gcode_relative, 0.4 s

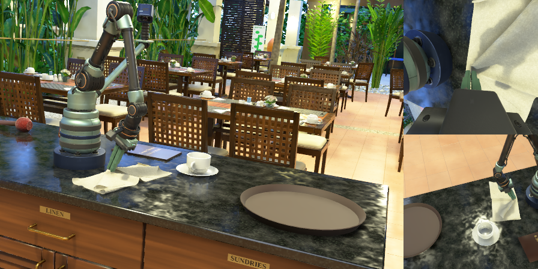R 156 -41 24, -42 11 -90, 87 -21 -44, 2. Camera 968 -1354 492, -35 91 -21, 92 37 8

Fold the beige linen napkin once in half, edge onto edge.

G91 G1 X-7.8 Y1.9 Z8.7 A0.6 B1.9 C0.0 S14.3
